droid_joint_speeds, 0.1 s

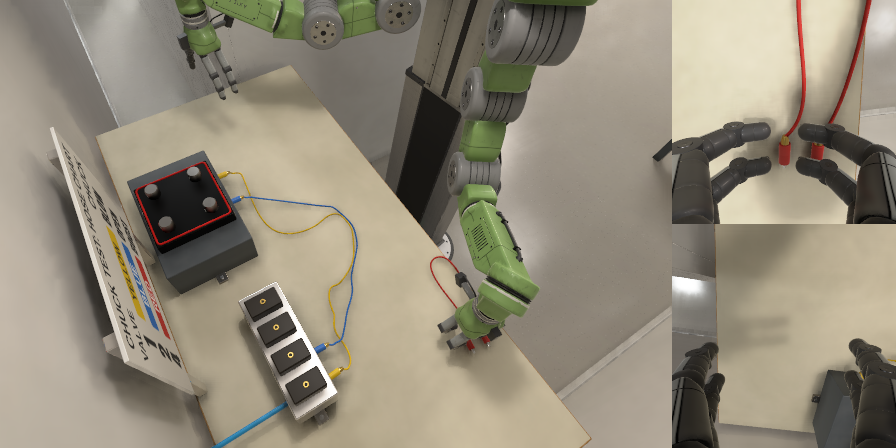R joints 36 -31 95 53 108 161 -18, 377 -415 187, 0 0 -100, 0 100 0, 126, tips 18 -74 147, 18 74 147, -18 74 147, -18 -74 147. L joints 46 -10 26 96 121 145 57, 319 448 24, -1 1 -100, -95 32 1, 23, tips 18 19 131, 18 -20 130, -18 -19 130, -18 20 131. Torso joints 779. Base. Camera 700 440 895, -34 -38 -86, -76 65 1

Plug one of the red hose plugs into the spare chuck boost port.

[0.00, 0.00, 0.00, 0.00, 0.00, 0.00, 0.00, 0.00, 0.000, 0.000, 0.000, 0.000, 0.000, 0.000, 0.000, 0.000, 0.000, 0.000, 0.000, 0.000, -0.01, 0.02, -0.09, 0.01, 0.10, -0.12, 0.10, 0.81, 0.000, 0.000, 0.000, 0.000, 0.000, 0.000, 0.000, 0.000, 0.000, 0.000, 0.000, 0.000, 0.000, 0.000, 0.000, 0.00]
